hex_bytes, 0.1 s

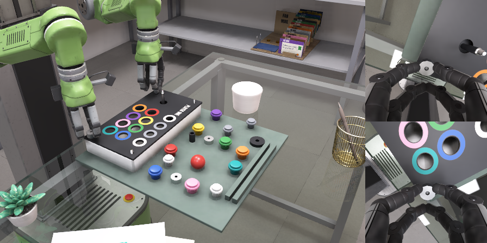R -246 482 697, 1 100 0, 45 0 -89, 13, tips 19 -12 145, 18 17 146, -18 4 146, -18 -6 146. L -102 483 927, 0 100 -1, -20 -1 -98, 16, tips 18 16 146, 18 -16 145, -18 -4 145, -18 5 145. Base. Camera 551, -1 55 84, 100 2 0

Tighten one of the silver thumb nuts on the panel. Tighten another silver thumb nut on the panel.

8087D98057FA7FAA0EFF08008008008008008008008008008008008008067D78008057FEA2AFE5800800800800800800800800800800800800800800800
